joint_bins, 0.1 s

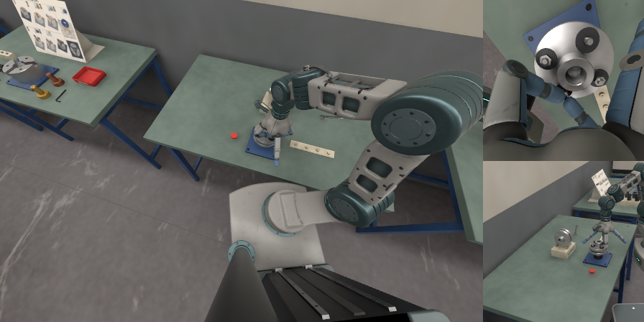R joints 89 -117 11 114 0 54 121, 361 -3 99, 0 0 -100, -4 -100 0, 5, tips 0 -11 124, 124 0 138, 0 13 127, -124 0 138. Torso joints 585. Base. Camera -1 158 685, 42 -4 -91, -9 -100 0

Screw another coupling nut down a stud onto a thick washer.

123 131 123 131 128 130 94 16 128 128 128 128 128 128 128 128 128 128 128 128 128 128 128 128
